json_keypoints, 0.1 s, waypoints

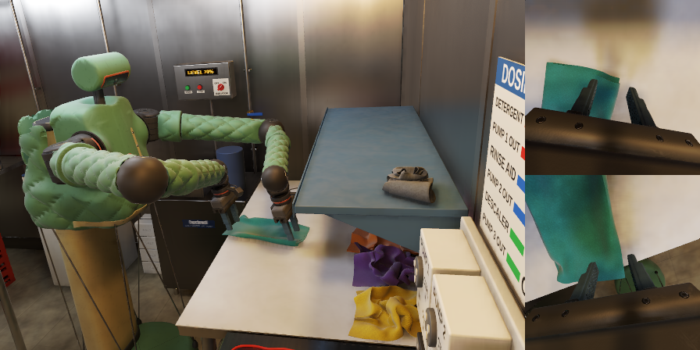R 551 -30 954, 19 8 -98, -13 -98 -11, 48. L 786 -68 953, 23 8 -97, -13 -99 -11, 48. Base. Camera 1104 -1336 1646, -29 89 -34, 96 28 -8
{"right": {"points": [528.8, -39.6, 1072.0, 555.7, 3.8, 958.2, 546.6, -63.1, 950.8]}, "left": {"points": [758.3, -77.7, 1069.0, 781.6, -101.6, 948.9, 790.4, -34.9, 956.4]}, "base": [0.0, 0.0, 0.000]}

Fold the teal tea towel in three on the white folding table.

{"right": {"points": [527.2, -40.2, 1054.4, 554.0, 2.7, 940.5, 545.0, -63.2, 933.3]}, "left": {"points": [757.0, -77.2, 1051.7, 780.4, -101.1, 931.6, 789.2, -34.4, 939.1]}, "base": [-0.2, 0.0, 0.000]}
